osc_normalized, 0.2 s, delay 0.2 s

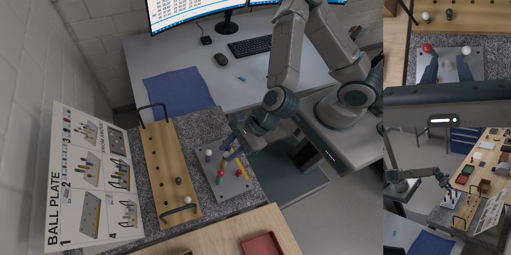R 589 10 1049, 59 1 -81, 1 -100 0, 34. Camera 793 221 1643, -20 -49 -85, -92 40 -2

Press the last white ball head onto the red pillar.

[0.169, 0.068, -0.005, -0.005, 0.013, 0.034, 0.49]
